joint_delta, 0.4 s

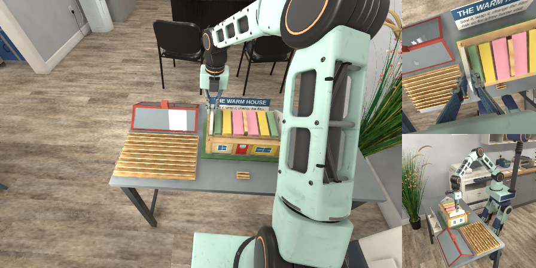R joints 5 40 28 89 -21 57 29, 562 137 188, 1 0 -100, 1 -100 0, 11. Torso joints 406. Base. Camera -4 141 730, 63 5 -78, 7 -100 0

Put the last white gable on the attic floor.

R498501499503499495502489 B500500500
